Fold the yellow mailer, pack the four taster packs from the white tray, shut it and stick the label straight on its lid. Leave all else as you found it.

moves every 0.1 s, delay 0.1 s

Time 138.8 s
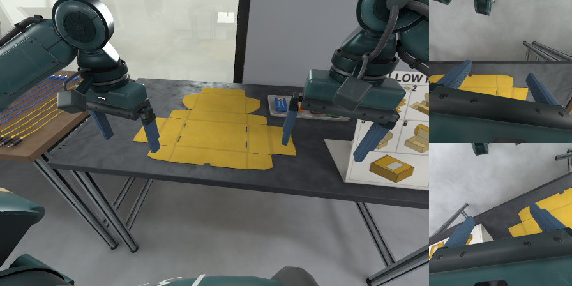C540 R547558313499600500407499536110e603535274 L456566327500600500406500535110e392544307 E521541

hold
R500498500 L500498500
R500493500e500493500 L500493500e500493500
R500486500e500486500 L500486500e500485500
R500479500e500480500 L500479500e501481501
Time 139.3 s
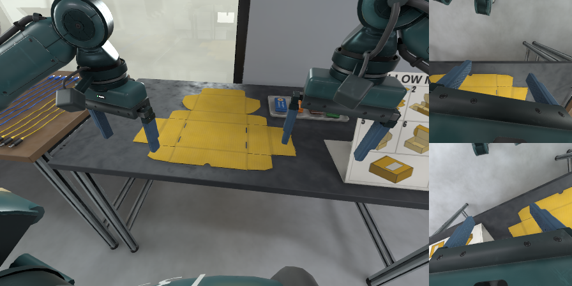C540 R547557313499600500407499536110e603535274 L456566327500600500406500535110e392543307 E521541

R500476500e499478500 L500476500e502480501
R500474500e499476500 L500475500e502477501
R500478500e500479500 L500478500e500478500
R500479500e500479500 L500479500e500479500
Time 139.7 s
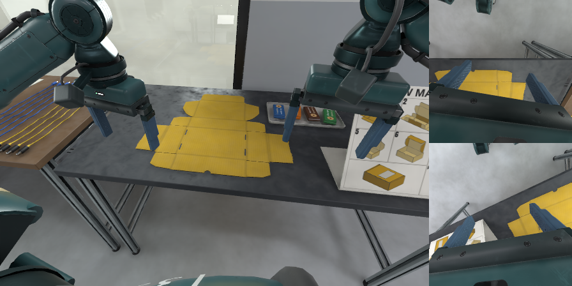C540 R547556313499600500407499536110e603534274 L456564327500600500406500535110e392543307 E521541

R500479500e500478500 L500479500e500478500
R500480500e500480500 L500480500e500480500
R500481500e500481500 L500481500e500481500
R500481500e500480500 L500480500e500481500
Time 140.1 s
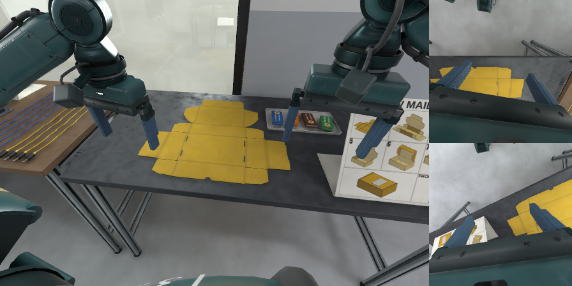C540 R547556313499600500407499536110e603534274 L456564327500600500406500535110e392543307 E521541

R500482500e500481500 L500482500e500481500
R500483500e500483500 L500483500e500482500
R500484500e500484500 L500484500e500484500
R500485500e500485500 L500485500e500485500
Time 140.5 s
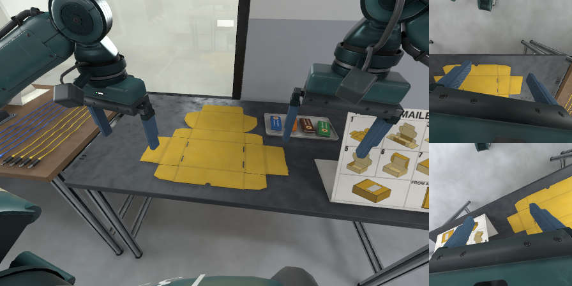C540 R547555313499600500407499536110e603534274 L456564327500600500406500535110e392543307 E521541

R500485500e500485500 L500485500e500485500
R500486500e500485500 L500486500e500485499
R500490500e501487500 L500490500e498485498
hold
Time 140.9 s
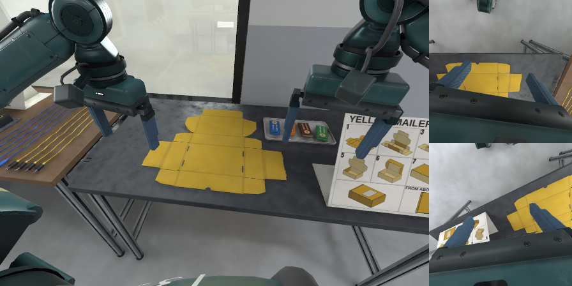C540 R547557313499600500407499536110e603535274 L456566327500600500406500535110e392544307 E521541

hold
hold
hold
hold
B502501502
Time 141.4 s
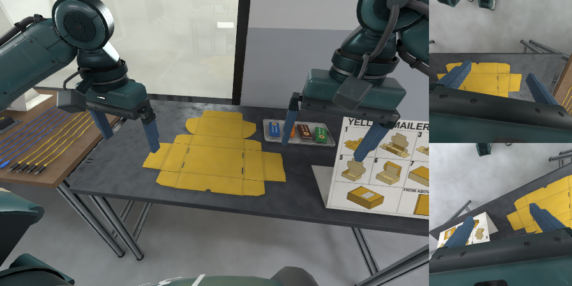C540 R547558313499600500407499536110e603535274 L456566327500600500406500535110e392543307 E521541

B509506508
B521514517
B534522527
B544528535
